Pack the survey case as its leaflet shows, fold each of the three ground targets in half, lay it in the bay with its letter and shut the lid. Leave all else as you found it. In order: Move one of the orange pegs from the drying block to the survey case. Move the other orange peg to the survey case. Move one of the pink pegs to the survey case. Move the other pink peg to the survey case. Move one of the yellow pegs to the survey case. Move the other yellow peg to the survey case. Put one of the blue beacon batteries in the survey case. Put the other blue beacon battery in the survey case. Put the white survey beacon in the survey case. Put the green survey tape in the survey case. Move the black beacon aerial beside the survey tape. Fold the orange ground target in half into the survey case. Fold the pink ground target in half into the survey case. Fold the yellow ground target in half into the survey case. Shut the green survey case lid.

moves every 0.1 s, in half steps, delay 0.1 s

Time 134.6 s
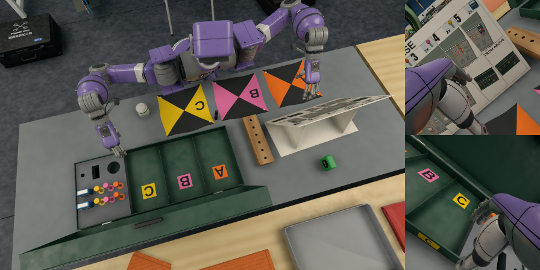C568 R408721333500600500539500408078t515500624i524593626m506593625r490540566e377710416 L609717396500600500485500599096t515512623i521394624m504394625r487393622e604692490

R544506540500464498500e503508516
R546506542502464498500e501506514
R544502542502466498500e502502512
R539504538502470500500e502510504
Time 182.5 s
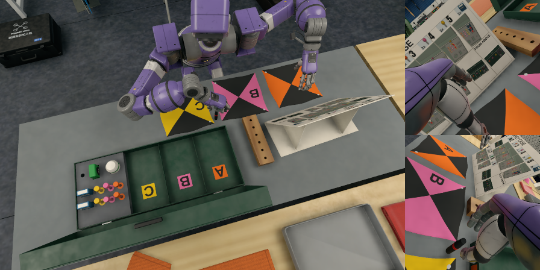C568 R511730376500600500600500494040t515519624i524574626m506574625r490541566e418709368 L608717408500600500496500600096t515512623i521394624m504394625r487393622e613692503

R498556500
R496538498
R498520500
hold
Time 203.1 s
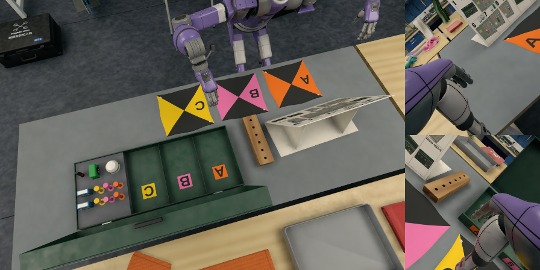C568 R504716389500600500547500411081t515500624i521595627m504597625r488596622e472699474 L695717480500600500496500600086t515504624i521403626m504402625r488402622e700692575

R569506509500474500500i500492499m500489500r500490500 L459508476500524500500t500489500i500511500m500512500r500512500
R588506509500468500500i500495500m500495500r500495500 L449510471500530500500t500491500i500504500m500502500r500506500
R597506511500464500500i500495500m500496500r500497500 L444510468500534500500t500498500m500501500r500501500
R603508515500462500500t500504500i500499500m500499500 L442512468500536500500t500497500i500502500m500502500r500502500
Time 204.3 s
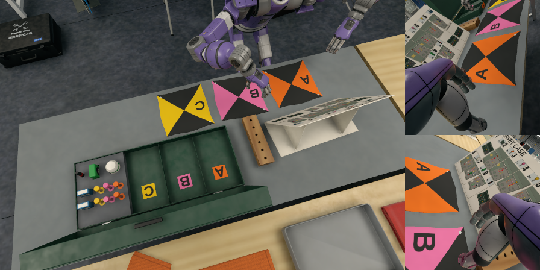C568 R563721398500600500595500469059t515510624i521584625m504584625r488585622e494710446 L659724462501600500563500577059t515490624i521416625m504416625r488415622e715696539

R598522507500468500500 L424522480500532502500e505510418
R596530506500470500500 L419524483500532500500e499510413
R596534508500470500500 L417524485500534500500e494514408
R597536511500470498500 L417528485500534500500e490518408
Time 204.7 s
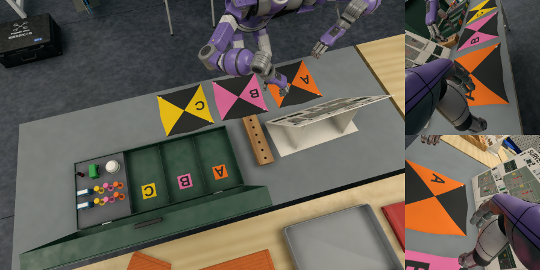C568 R584727399499600500600501492059t515510624i521584625m504584625r488585622e509713437 L642729458501600500580499560059t515490624i521416625m504416625r488415622e715699520

R599536511500472498500 L417528483500534502500
R599536511500472500500e576510474 L413528485500534502500
R597534511498472500500 L413532485498532502500
R593538510498472498500 L413536485498530500500
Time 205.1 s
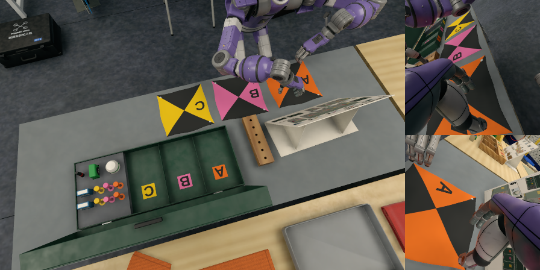C568 R602734402499600501599501511059t515510624i521584625m504584625r488585622e521716433 L626734455500600501591500541059t515490624i521416625m504416625r488415622e711702504

R583542511500478498500 L423540486500526500500
R569548511500484500500 L437546488500518500500
R549546508 L457544490
R528536506 L474534495498502502500
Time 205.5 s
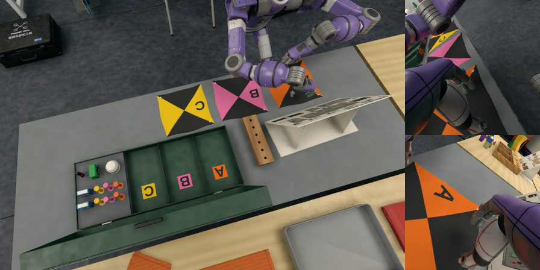C568 R618743404499600501597501525059t515510624i521584625m504584625r488585622e536719431 L612743452501600500597499526059t515490624i521416625m504416625r488415622e702708487

R514522504 L486522498
L496510499
R500504500
L500500500
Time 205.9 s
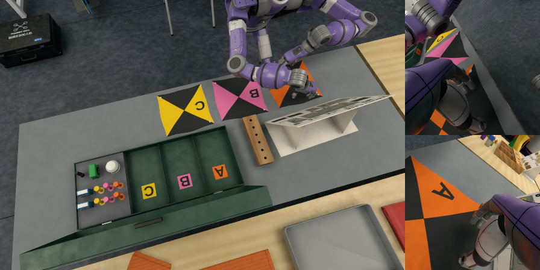C568 R621747405500600500597500525059t515510624i521584625m504584625r488585622e539721431 L609747452500600500597500525059t515490624i521416625m504416625r488415622e700711484

R500500500
hold
hold
R500502500 L500502500
R500504500 L500506500
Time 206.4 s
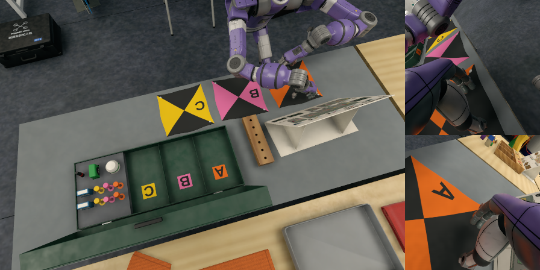C568 R621747405500600500597500525059t515510624i521584625m504584625r488585622e539721431 L609747452500600499597500525059t515490624i521416625m504416625r488415622e700711484

R500508500 L500508500
R500510500 L500510498
R500512500 L500512498
R500510500 L500510500
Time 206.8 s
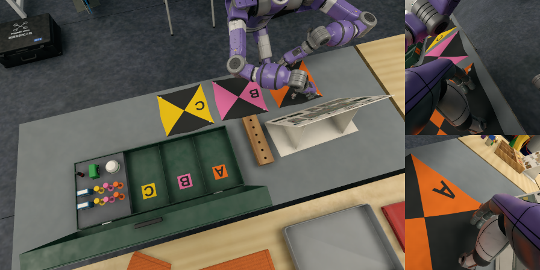C568 R621749405500600500597500525059t515510624i521584625m504584625r488585622e539722431 L609749451500600500597500525059t515490624i521416625m504416625r488415622e700713485

R500508500 L500508500
R500506500
L498502500
hold
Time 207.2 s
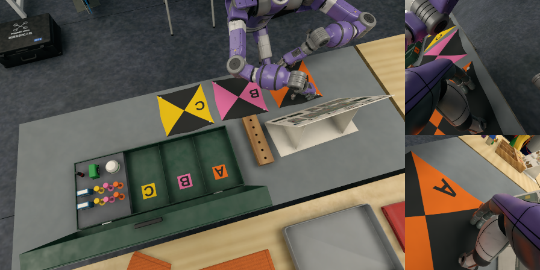C568 R621750405500600500597500525059t515510624i521584625m504584625r488585622e539723432 L609750451500600500597500525059t515490624i521416625m504416625r488415622e700713485

hold
hold
R500504500 L502506500
R500508500 L502510500
hold
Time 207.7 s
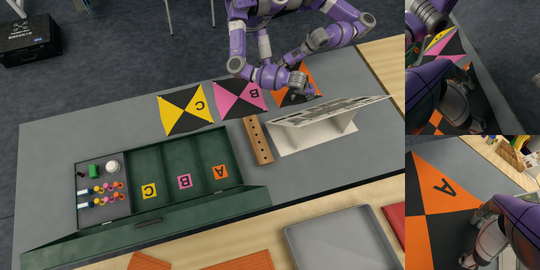C568 R621751405500600500597500525059t515510624i521584625m504584625r488585622e539723432 L609751451500600499597500525060t515491624i521416625m504416625r488415622e700713485

R500506500500498500500
Rm500501501
Li500499500m500499500
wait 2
Rt500505500i500495500m500495500r500495500 Lt500495500i500505500m500505500r500505500
hold
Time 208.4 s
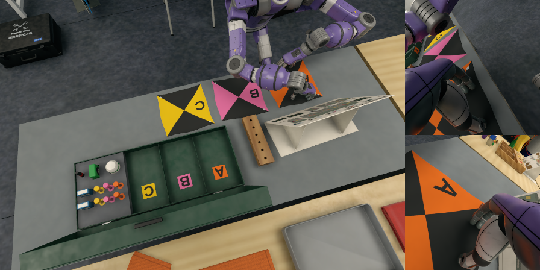C568 R621751405501600500597499526059t515509624i521584625m504583625r488585622e539723432 L609751451500600499597500525060t515490624i521416625m504416625r488415622e700714485

Ri500495500r500495500 Lr500505500
Rt500505500i500495500m500495500r500495500 Lt500495500i500505500m500505500r500505500
Rt500505500i500495500r500495500 Lm500505500r500505500
Rt500505500i500495500m500495500r500495500 Lt500499500i500501500m500505500r500505500
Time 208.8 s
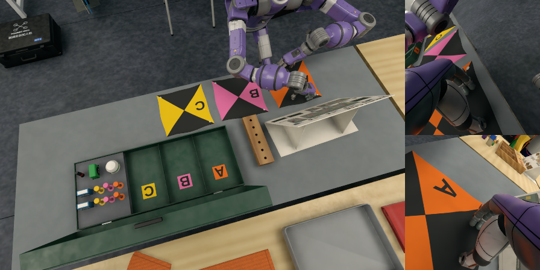C568 R622751405501600500597500526054t515511624i521579625m504581625r488579622e539723432 L609751451500600499597501525056t515490624i521417625m504421625r488421622e700714485

Rt500505500i500495500m500495500r499495500 Lm500505500r500505500
Rt500505500i500495500m500495500r499495500 Lm500505500r500505500
Rt500505500i500498500m500498500r500502500 Lt500498500m500501500r500499500
Rt501508499i500494499m500499500r500498500 Lt501486499i500507500m500503499r500498500
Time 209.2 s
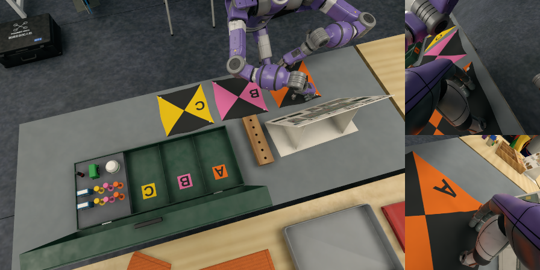C568 R622751405501600500597500526048t515514624i521577626m504576625r487573622e539723432 L609751451500600499597501525054t515490624i521417625m504424625r488428622e700714485

R498504498t501519497i500488498m500496499 L502504498t502473496i500514499m500507498
Rt502527494i500483496m500493498r500496500 Lt503462491i500522497m500511497r500501500
Rt501519496i500487498m500493499r500496500 Lt502471491i500522496m500512498r500505500
Rt500504500i500495500m500495500r500494500 Lt498517504i500496501m500494502r500498500
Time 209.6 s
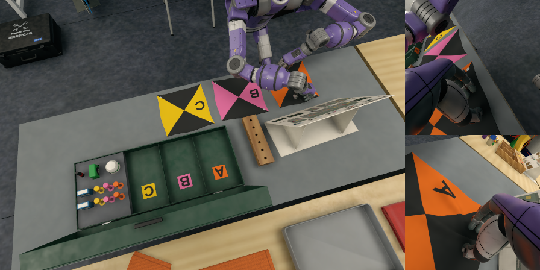C568 R621751404500600500597500526023t516531622i521567624m504572624r487571622e539723432 L609751451500600499597501525020t517465621i521428625m504431623r488426622e700714485

Rt499494503r500494500 Li500486502
Rt499493503i500501501m500496501r500494500 Lt498524506m500490502
R500502500t499494502r500495500 Lt500511501i500488502m500493501
Lt500505501i500494501m500498501r500501500
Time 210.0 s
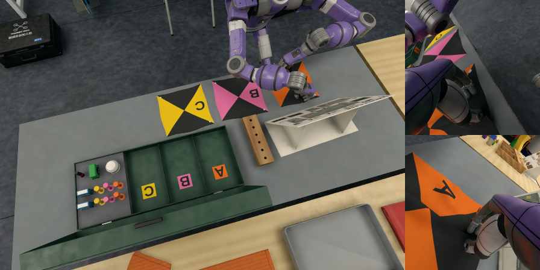C568 R621751405500600500597500526017t515532623i521562624m504568625r487563622e539723432 L609751451500600499597500525035t515476624i521425625m504426625r488424622e700714485

Rt500497501i500501501r500499500 Lt500498500i500503500m500504500r500505500
Rt500497501i500503501m500499500r500503500 L500504500t500496500i500505500
Rt500497501i500504501m501500500r500506500 Lt500496500m500506500r500505500
Rt500497500r500506500 Li500505500m500505500r500504500
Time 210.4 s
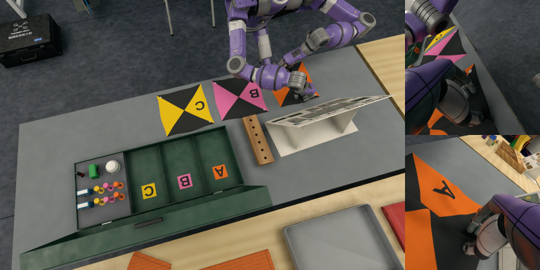C568 R622751405500600500597500526021t515530624i521564625m504567625r487561622e539723432 L609751451500600499597500525036t515478625i521426625m504428625r488428622e700714485

Rt500496501i500503500 Li500506500
Rt500496501 Lt501492498i500506499m500502499r500504500
Rt500498501i501501500r500498500 Lt502480494i500513497m500505498r500504500
Rt500504500i500496500m500495500r500494500 L504504501t501487496i500509498m500502499r500500501
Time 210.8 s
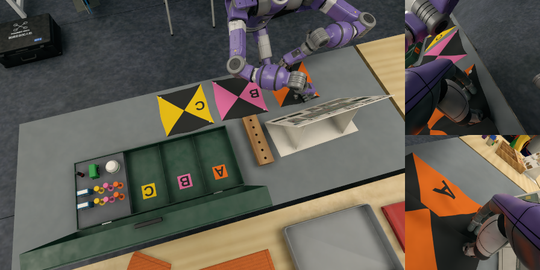C568 R622751405500600500597500526024t515528624i521567625m504567625r487567622e539723432 L609751451499600499597501525028t515473624i521428626m504433625r488433622e700714485

L506504503t500508501i500495500m500490501r500489501
Rt500504500i500496500r500494500 L508502503500500500500t499531505i500478502m500479502r500484501
Rt500505500i500496500m500495500r500494500 L512500504500500502500t499533503i500476501r500481499
R500504500i500496500m500495500r500494500 L512502502t499525501i500477500m500481500r500485499
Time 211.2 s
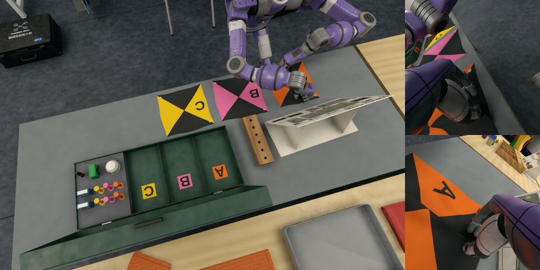C568 R621751405500600500597500526019t515529625i521563625m504564625r487561622e539723432 L610751452500600499597501525030t516473624i521429625m504426625r488425623e701714486

Rt500506500i500495500m500495500r500494499 L516502502500500502500t500521499i500487499
R502504500t500507499i500495500m500494499r500494499 L514502502499500504500t500516499i500498500m500496500
Rt500503499i500495500m500494500r500494500 L512504502t500512498i500503500m500501500e510494515
R502504500i500495500m500495500r500495500
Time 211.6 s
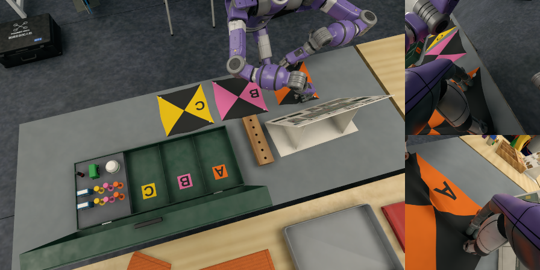C568 R621751404500600500597500526009t515532625i521557625m504557625r487552621e539723432 L612750452497600499597503525075t515498624i521408625m504409625r488410622e703713490

Ri500495500m500495500r500495500
Ri500495500m500494500 Lt501504500
Ri500494499 Lt501503500
Lt501502500
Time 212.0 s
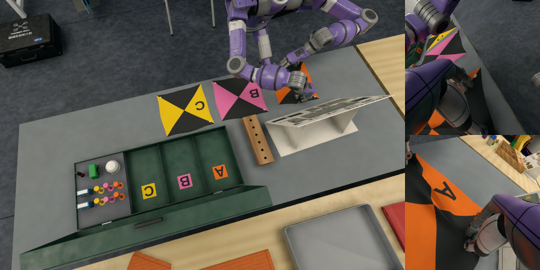C568 R622750405500600500597500526003t515534624i521551626m504552626r487547622e539723432 L613751452497600499597503525075t514500624i521410625m504410625r488410622e703713490

Rt501515496i499492497m500495497 Lt501502500
Rt503528489i498486493m500492495 Lt501501500
Rt505536483i498480490m501490494 Lt502501500
Lt502500500
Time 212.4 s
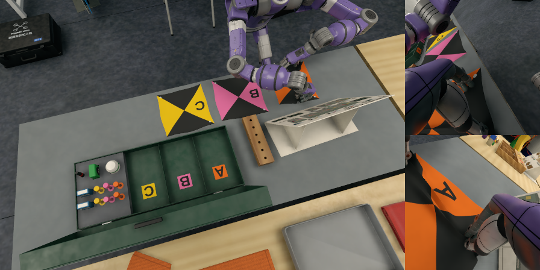C568 R621751405500600500597500526000t516537624i523549625m504548624r487547622e539723432 L613751452497600499597503525074t514500624i521410625m504410625r488410622e703713490

Lt502499500
Rm498491495 Lt502499500
Ri497479489 Lt502498501
Rt504533483i498478489m499490495 Lt502498501
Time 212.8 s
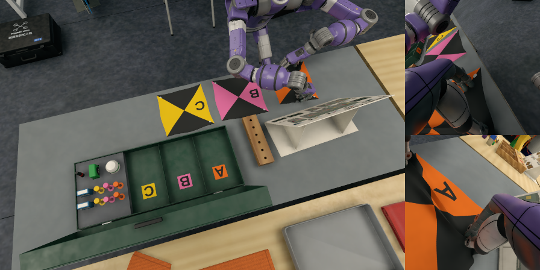C568 R621751405500600500597500526000t515538624i521550625m504548624r487547622e539723432 L613751452497600499597503525074t515499624i521410625m504410625r488410622e703713490

L494502497t502497501
Ri497478489 L488502496
Rt504534483 L479502493t502496500
L473502492t501494500
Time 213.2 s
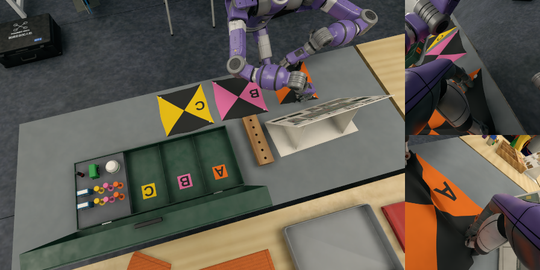C568 R621751405500600500597500526000t515538624i521550625m502547624r487547622e539723432 L612751452498600499597503525074t515500624i521410625m504410625r488410622e703713489

L467502492
Ri497477488m503491495 L467502494t500493500
L467502494t500493501
L469502492
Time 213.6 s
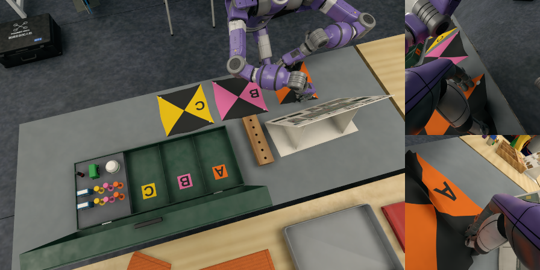C568 R621751405500600500597500526000t515539624i521550626m502547624r487547622e539723432 L606751451498600499597502525073t516498624i521410625m504410625r488410622e699714483

L469502492t500493501
L469502492
L475502493t500491500
L482502496
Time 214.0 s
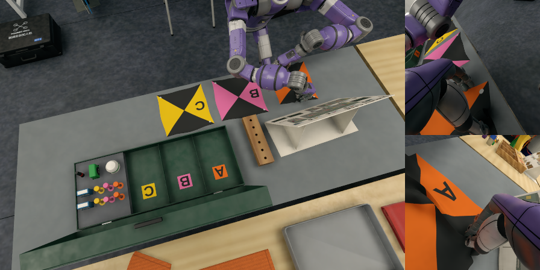C568 R621751405500600500597500526000t515539624i521550626m502547624r487547622e539723432 L600751449498600499597502525073t515498624i521410625m504410625r488410622e694714478

L490502497t501491500
hold
hold
hold
